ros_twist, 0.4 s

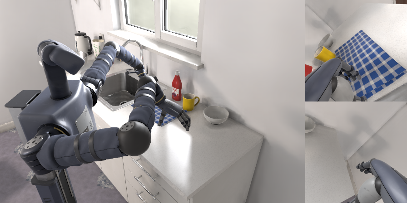R 480 71 1175, 0 0 -100, 100 0 0, 96, tips 15 -12 123, 21 106 124, 4 106 125, -13 107 122, -28 104 102. L 275 683 962, 1 -1 -100, -71 71 -2, 43, tips 15 -7 124, 21 -62 128, 4 -68 127, -13 -60 122, -31 -68 112. Camera 498 -744 1789, -11 85 -52, 99 11 -3

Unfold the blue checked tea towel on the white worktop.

right_twist: {linear: {x: 0.000, y: 0.000, z: 0.000}, angular: {x: 0.00, y: 0.00, z: 0.00}}
right_gripper: {position: 0.096}
right_thumb: {thumb_x: 0.000, thumb_y: 0.000, thumb_z: 0.000}
right_index: {index_x: 0.000, index_y: 0.000, index_z: 0.000}
right_middle: {middle_x: 0.000, middle_y: 0.000, middle_z: 0.000}
right_ring: {ring_x: 0.000, ring_y: 0.000, ring_z: 0.000}
right_little: {little_x: 0.000, little_y: 0.000, little_z: 0.000}
left_twist: {linear: {x: 0.008, y: 0.003, z: -0.016}, angular: {x: 0.00, y: 0.00, z: 0.00}}
left_gripper: {position: 0.036}
left_thumb: {thumb_x: 0.000, thumb_y: 0.000, thumb_z: 0.000}
left_index: {index_x: 0.000, index_y: 0.006, index_z: -0.002}
left_middle: {middle_x: 0.000, middle_y: 0.017, middle_z: -0.004}
left_ring: {ring_x: 0.000, ring_y: 0.000, ring_z: 0.000}
left_little: {little_x: 0.003, little_y: 0.012, little_z: -0.003}
